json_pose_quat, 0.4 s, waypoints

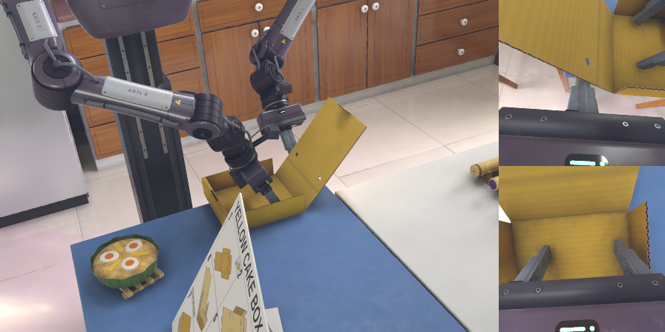R 392 171 778, 1 42 -91, 100 -2 0, 89. L 289 283 801, 71 -1 -71, -2 -100 0, 0. Base. Camera 1404 -218 1534, -81 28 -53, 38 92 -9
{"right": {"position": [0.392, 0.171, 0.778], "rotation": [0.150, -0.698, -0.682, -0.155], "gripper": 0.089}, "left": {"position": [0.289, 0.283, 0.801], "rotation": [0.003, 0.924, -0.010, 0.382], "gripper": 0.000}, "base": [0.000, 0.000, 0.000]}

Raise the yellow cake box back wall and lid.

{"right": {"position": [0.391, 0.171, 0.773], "rotation": [0.149, -0.699, -0.683, -0.155]}, "left": {"position": [0.290, 0.262, 0.813], "rotation": [0.005, 0.924, -0.011, 0.383]}}
